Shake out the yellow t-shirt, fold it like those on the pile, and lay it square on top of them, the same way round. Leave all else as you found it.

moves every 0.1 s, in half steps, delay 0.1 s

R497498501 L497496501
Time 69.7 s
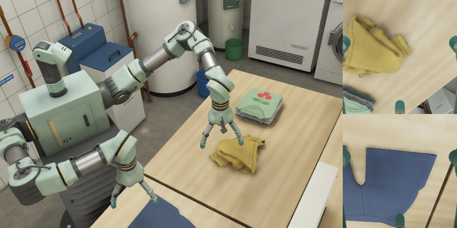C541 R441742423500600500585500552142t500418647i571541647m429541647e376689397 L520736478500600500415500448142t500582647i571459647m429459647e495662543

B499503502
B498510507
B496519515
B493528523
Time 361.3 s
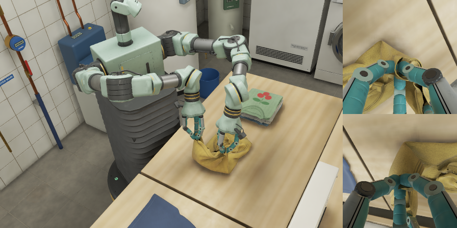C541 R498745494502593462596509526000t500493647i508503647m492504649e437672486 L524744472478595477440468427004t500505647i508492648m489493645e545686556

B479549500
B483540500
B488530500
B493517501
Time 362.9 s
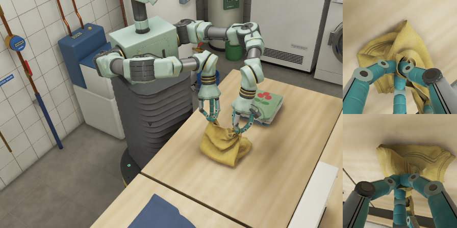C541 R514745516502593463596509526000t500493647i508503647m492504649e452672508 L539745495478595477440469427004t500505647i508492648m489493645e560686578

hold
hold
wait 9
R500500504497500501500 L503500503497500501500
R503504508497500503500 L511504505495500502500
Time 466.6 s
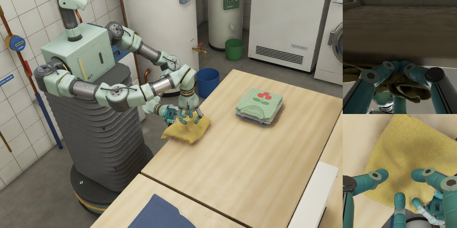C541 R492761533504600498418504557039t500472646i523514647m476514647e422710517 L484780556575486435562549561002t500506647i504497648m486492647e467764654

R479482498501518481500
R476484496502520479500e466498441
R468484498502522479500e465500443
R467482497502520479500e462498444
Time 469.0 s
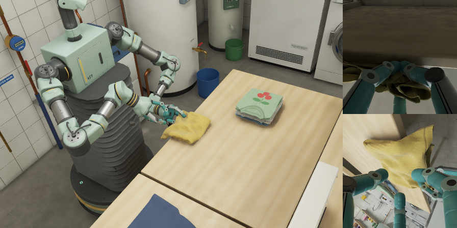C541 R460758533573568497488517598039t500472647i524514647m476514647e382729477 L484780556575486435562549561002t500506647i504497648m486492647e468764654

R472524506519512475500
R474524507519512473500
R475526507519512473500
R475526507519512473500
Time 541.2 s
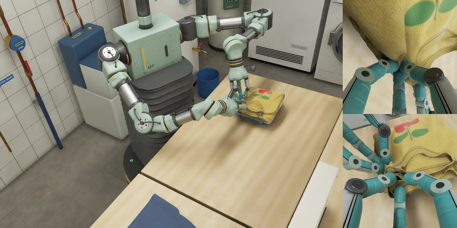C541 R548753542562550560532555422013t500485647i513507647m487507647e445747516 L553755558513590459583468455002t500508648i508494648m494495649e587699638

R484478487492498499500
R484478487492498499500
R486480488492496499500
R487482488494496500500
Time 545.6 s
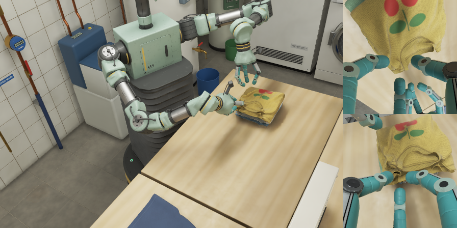C541 R543745536560555558536546419027t500477647i519511647m482511647e442740511 L560736561512595471585475453043t500530647i525485646m475485646e585687640

R492480493499498497500t500474500i524514500m476514500 L507498492506524496500t500526500i524487500m476487500
R490478492t500476500i522513500m478513500 L509498493508526497500i517490500m483490500
R490478492499498497500m485508499 L509498493509530495500
R491476490499498497500 L509498493509532495500
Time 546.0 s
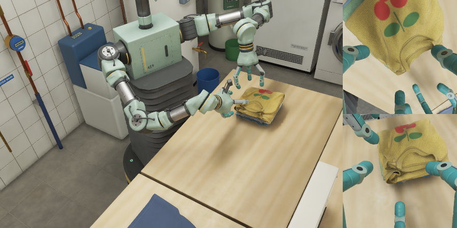C541 R542742535561555558537545419090t500446647i545526647m455526648e442738510 L562736560509596474576476439100t500558647i550471647m450471647e585688638

R493474491499498497500m497502499 L510498491509534495500
R493474491499498497500 L512500492510534496500m499500500
R490472492e505488498 L512500492510536496500
R491472490499498497500 L509500493510536496500
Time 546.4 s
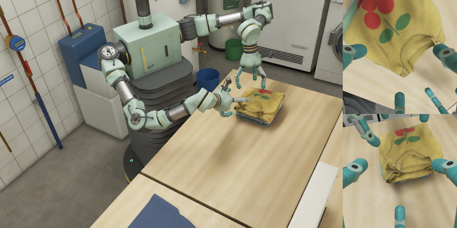C541 R541738533561554558539544419100t500442647i550529647m450529646e441735508 L564736558507597478560478423104t500560647i551470646m448470647e585689636

R490472492499498497500 L509498493511538494500
R491474490 L507500492511538494500
R491474490499498497500 L508498490511540494500
R491476490 L506500491510540496500
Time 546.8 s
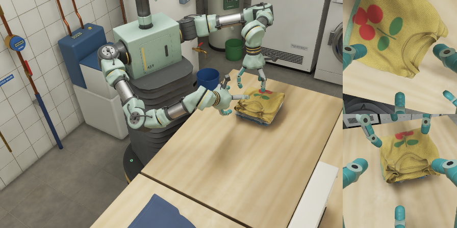C541 R540734531561554558540543419100t500442647i550529647m450529646e441733508 L566737557505598483540482410104t500560647i551470646m448470647e585689633

R491476490500498496500 L507500492510540496500
R493478491 L505502493510540496500
R492478493 L503502493509538495500
R494480493499500497500 L503504493508536497500
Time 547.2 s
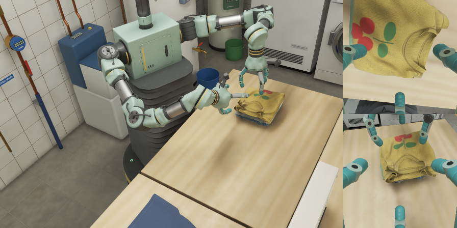C541 R539730529561553559542542419100t500442647i550529647m450529646e441731507 L568737555504599488515488402104t500560647i551470646m448470647e585690629

R493482495 L504508495508534497500
R495486496 L504510495507534499500
R496490498500498500500 L502512494505534498500
L502514496504532500500
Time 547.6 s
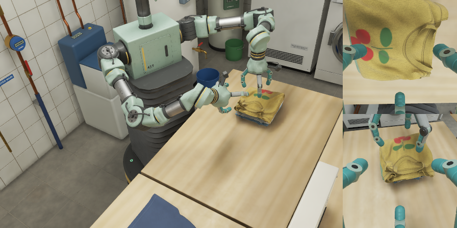C541 R538728528562552559542541419100t500442647i550529647m450529646e441729506 L569739554503600492493493401104t500560647i551470646m448470647e585692626

R497496501 L500518496504530500500
L502518496504528500500
L500518496504526500500
L501518498504524500500
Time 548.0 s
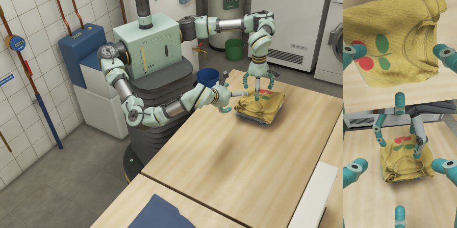C541 R538727528561552559543541420100t500442647i550529647m450529646e441728506 L569743553502600495475495403104t500560647i551470646m448470647e585695624

L498518499504522500500
L498516499503522499500
L498514499503520499500
L498512499503516499500
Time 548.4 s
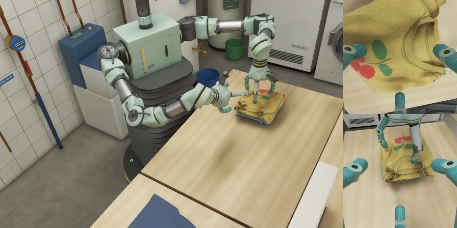C541 R538727527561552559543541420100t500442647i550529647m450529646e441728506 L570747553502600497461498408104t500560647i551470646m448470647e585698623

L497506501503510499500
hold
hold
L497498501
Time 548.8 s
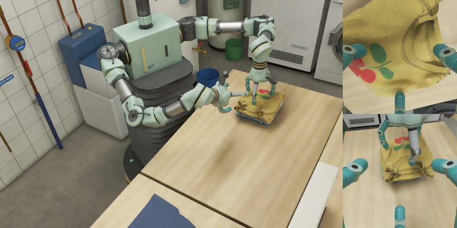C541 R538727528561552559543541420100t500442647i550529647m450529646e441728506 L570748553502600498455499410104t500560647i551470646m448470647e585700622

L497502501
L497508501
L497510503
L497512503
L497512501
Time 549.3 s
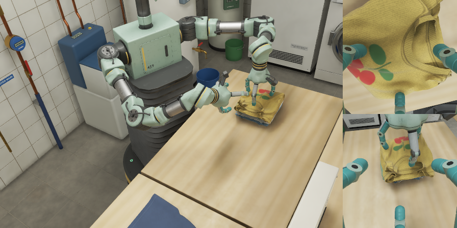C541 R538727528561552559543541420100t500442647i550529647m450529646e441728506 L570750553502600498456499410104t500560647i551470646m448470647e585701622

L498512499
L496510498
L496508498
L496510500
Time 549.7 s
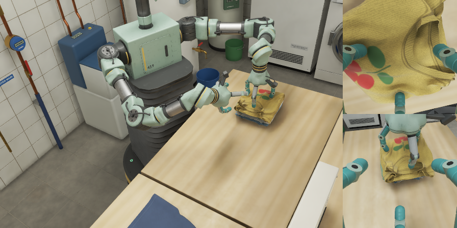C541 R538727528561552559543541420100t500442647i550529647m450529646e441728506 L570752553502600498456499410104t500560647i551470646m448470647e585703622

L496510500
L497510501
L497510501
L497510501
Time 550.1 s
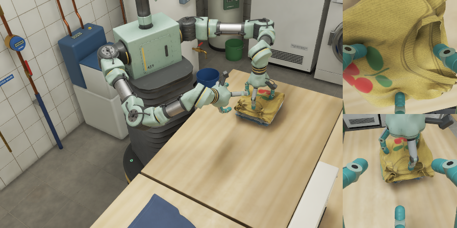C541 R538727528561552559543541420100t500442647i550529647m450529646e441728506 L570755553502600498456499410104t500560647i551470646m448470647e585704622

L497510501
L497510501
L496510500
hold
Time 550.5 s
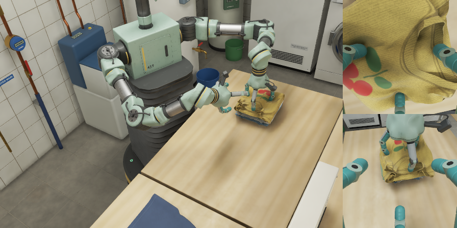C541 R538727528561552559543541420100t500442647i550529647m450529646e441728506 L570757553502600498456499410104t500560647i552470646m448470647e585706622

hold
L497496501m500501500
hold
L498498499
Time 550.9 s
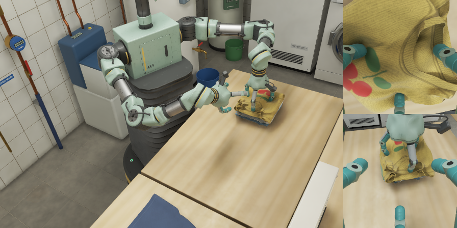C541 R538727528561552559543541420100t500442647i550529647m450529646e441728506 L569757553502600499455500410104t500560647i552470646m448469646e585706622

hold
Li501500501
L497498501
L497496501
L497486501i500501500m501502501
L497476501
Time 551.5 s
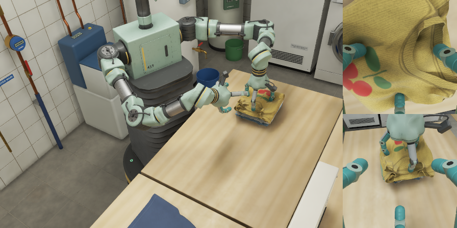C541 R538727528561552559543541420100t500442647i550529647m450529646e441728506 L570757553502600498456499410105t500560647i552470647m448469646e585705622

L497464501498500499500
L497458503
L498452504497498497500m500499500
L500450504498494499500
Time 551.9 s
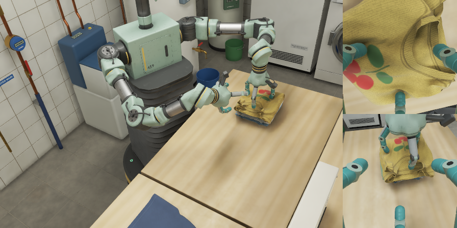C541 R538727527561552559543541420100t500442647i550529647m450529646e441728506 L570752553502600498455499410103t500560647i552470647m449471647e585702622

L503448503496488498500
L503446503496484500500
L502446505496480500500
L503444508496480500500
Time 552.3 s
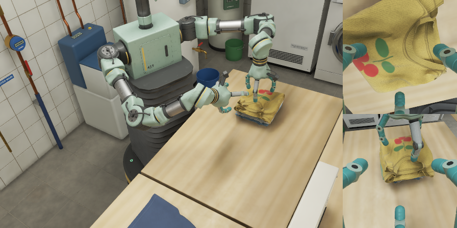C541 R538727527561552559543541420100t500442647i550529647m450529646e441728506 L570743553503600496461497408104t500560647i552470647m449470647e585697623

L506442511496478500500
L509440515496478500500
L508442516496478500500
L508446518495480502500
